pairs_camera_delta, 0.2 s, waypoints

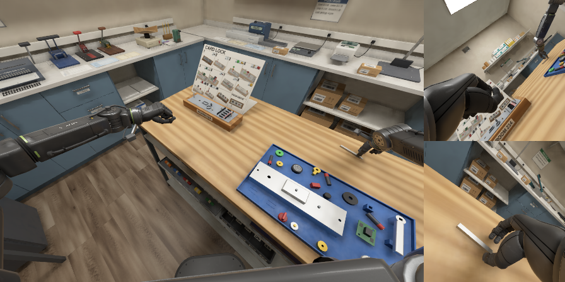R 659 53 654, 0 67 74, 81 -43 39, 26, tips 13 20 105, 20 59 105, 5 59 105, -8 34 56, -18 33 50. L -153 -86 583, 59 23 77, -67 68 31, 0, tips 29 -55 85, 17 -35 54, 4 -34 54, -8 -32 49, -19 -32 46. Base. Head -5 48. Camera 547, 0 -67 -75

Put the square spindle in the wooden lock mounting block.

R: position x=+0 y=+9 z=+11 rotation rx=+0.0 ry=-0.4 rz=-0.6 grip=+1 thumb thumb_x=+0 thumb_y=+0 thumb_z=+0 index index_x=+0 index_y=+0 index_z=+0 middle middle_x=+0 middle_y=-1 middle_z=+0 ring ring_x=-1 ring_y=+0 ring_z=+0 little little_x=+0 little_y=+0 little_z=-1 | L: position x=+0 y=+0 z=+0 rotation rx=+0.0 ry=+0.1 rz=+0.0 thumb thumb_x=+0 thumb_y=-1 thumb_z=+0 index index_x=+0 index_y=+0 index_z=+0 middle middle_x=+0 middle_y=+0 middle_z=+0 ring ring_x=+0 ring_y=+0 ring_z=+1 little little_x=+0 little_y=+1 little_z=+0 | base forward=+0 left=+0 turn_left=+0.1
